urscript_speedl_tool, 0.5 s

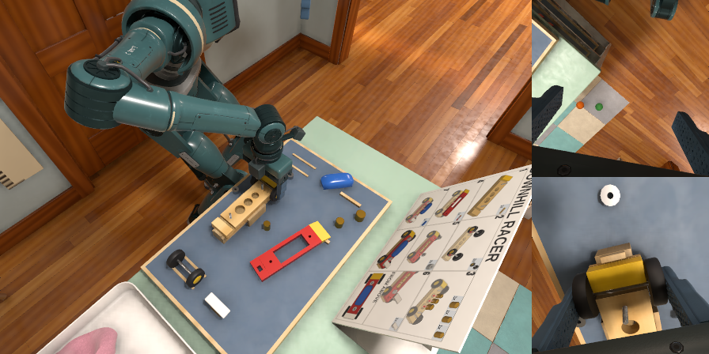R 2 691 481, 0 100 0, 74 0 -67, 76. L 104 426 851, 0 100 0, 20 0 98, 110. Base. Camera 758, 0 81 59, 100 0 0

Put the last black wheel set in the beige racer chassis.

speedl(in_tool([0.000, 0.000, -0.007, 0.00, 0.00, 0.00]), a=5) # right
rq_move(43) # right
speedl(in_tool([0.000, 0.000, 0.000, 0.00, 0.00, 0.00]), a=5) # left
rq_move(0) # left
set_base([0.000, 0.000, 0.000])
